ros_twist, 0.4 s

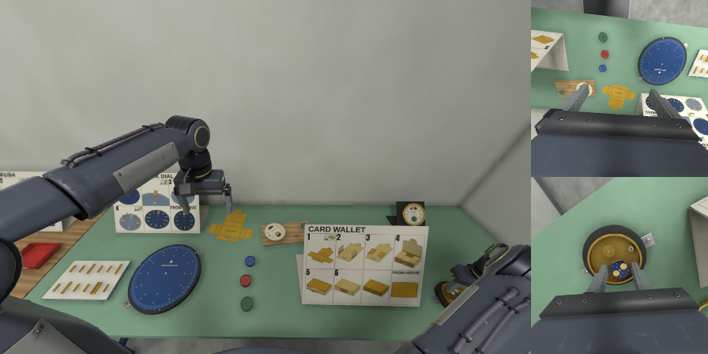R 341 -699 892, 0 0 -100, 40 92 0, 43. L 415 161 1243, 0 0 -100, 0 100 0, 110. Base. Camera 60 -2 1621, 80 0 -60, 0 -100 0

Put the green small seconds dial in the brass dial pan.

right_twist: {linear: {x: 0.000, y: -0.002, z: 0.054}, angular: {x: 0.00, y: 0.00, z: 0.00}}
right_gripper: {position: 0.043}
left_twist: {linear: {x: 0.000, y: 0.000, z: 0.000}, angular: {x: 0.00, y: 0.00, z: 0.00}}
left_gripper: {position: 0.110}
cmd_vel: {linear: {x: 0.000, y: 0.000}, angular: {z: 0.000}}
